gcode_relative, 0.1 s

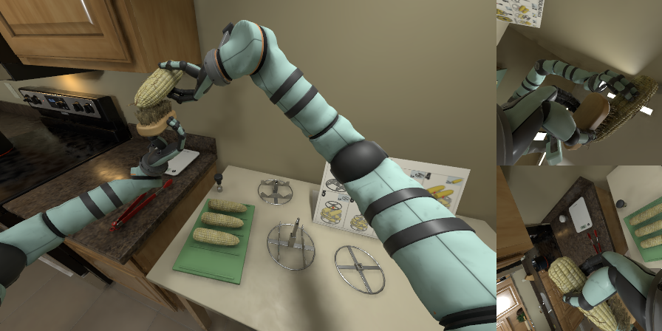R 547 140 1378, 11 98 19, 33 15 -93, 33, tips 14 15 104, 18 61 105, 5 61 105. L 474 150 1307, -16 -1 99, 13 99 3, 38, tips 12 -12 104, 17 -62 105, 4 -63 105. Base. Camera 122 -7 1445, 80 -7 -60, -8 -100 1

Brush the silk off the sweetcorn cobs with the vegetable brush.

T1 G91 G1 X-0.3 Y0.3 Z0.1 A0.0 B0.0 C0.0 S18.1
T2 G91 G1 X-5.6 Y-0.4 Z-0.3 A-0.6 B0.1 C0.2 S22.6
